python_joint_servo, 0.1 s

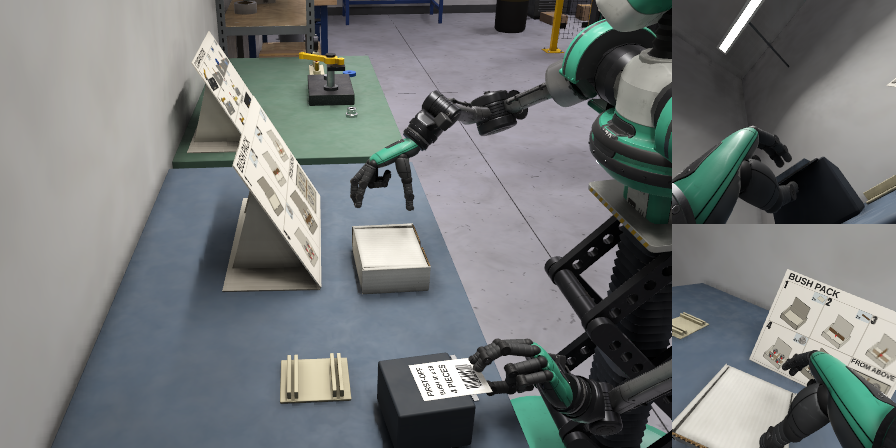R joints 49 40 -49 115 34 -72 64, 526 -66 129, 10 33 -94, 99 -3 10, 91, tips 15 -6 124, 24 100 125, 6 100 125, -10 40 66, -22 39 59. L joints 37 72 -93 95 -85 -96 154, 450 400 74, 99 12 -7, -7 -1 -100, 28, tips 15 -25 124, 23 -68 125, 6 -68 125, -10 -41 65, -21 -39 59. Torso joints 287. Base. Camera 712 1135 717, -6 -88 -47, -100 8 -1
right.servo_j([0.847, 0.699, -0.849, 2.015, 0.589, -1.258, 1.121])
right.gripper.move(0.091)
right.move_thumb(0.015, -0.006, 0.124)
right.move_index(0.024, 0.100, 0.125)
right.move_middle(0.006, 0.100, 0.125)
right.move_ring(-0.010, 0.040, 0.066)
right.move_little(-0.022, 0.039, 0.059)
left.servo_j([0.641, 1.263, -1.617, 1.659, -1.490, -1.673, 2.691])
left.gripper.move(0.028)
left.move_thumb(0.015, -0.025, 0.124)
left.move_index(0.023, -0.068, 0.125)
left.move_middle(0.006, -0.068, 0.125)
left.move_ring(-0.010, -0.041, 0.065)
left.move_little(-0.021, -0.039, 0.059)
torso.move(0.287)
base.move(0.000, 0.000, 0.000)

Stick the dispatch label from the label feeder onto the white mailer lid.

right.gripper.move(0.090)
right.move_index(0.024, 0.099, 0.125)
right.move_middle(0.006, 0.099, 0.126)
right.move_little(-0.021, 0.039, 0.059)
left.servo_j([0.641, 1.263, -1.617, 1.660, -1.489, -1.673, 2.691])
left.gripper.move(0.022)
left.move_thumb(0.015, -0.029, 0.124)
left.move_index(0.023, -0.063, 0.125)
left.move_middle(0.006, -0.064, 0.125)
left.move_ring(-0.010, -0.041, 0.066)
